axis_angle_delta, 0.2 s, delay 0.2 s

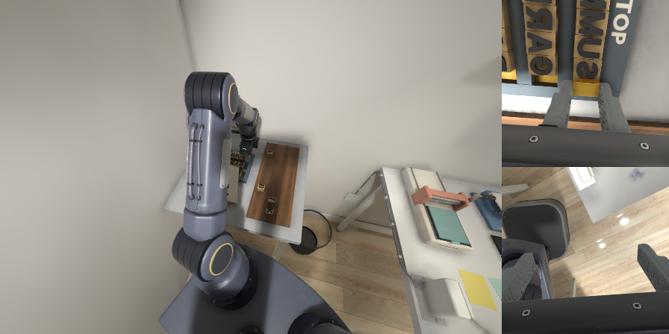R 297 -420 1234, 0 0 -100, 0 -100 0, 110. L 482 385 841, 0 -1 -100, 93 37 0, 27. Base. Head 36 52. Camera 33 44 1483, 50 36 -79, 59 -81 0

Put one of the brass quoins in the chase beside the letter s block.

right position: 0.0 0.0 0.0; rotation: -0.04 -1.00 0.04 0.1
left position: 0.0 0.0 0.2; rotation: 0.50 -0.87 0.02 0.1; gripper: 1.8
base: 0.0 0.0 0.0
head: -0.1 0.0
